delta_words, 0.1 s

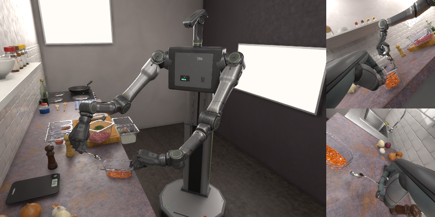R -440 610 1073, -13 99 4, -8 2 -100, 0, tips 21 45 127, 22 64 131, 8 53 76, -12 51 68, -26 49 62. L -158 659 1008, -70 71 11, 71 71 -4, 0, tips 19 -45 147, 20 -65 149, 7 -53 74, -12 -51 67, -26 -50 60. Camera 722, 0 32 95, 100 0 0

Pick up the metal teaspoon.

R left 19 down 33 away 19 tipnear 1 cw 4 tipright 11 open 1t500504498i501496497m500500500r500500500l500500500 L right 0 tipaway 0t500491497i502511496m500501501r500501500l501501500
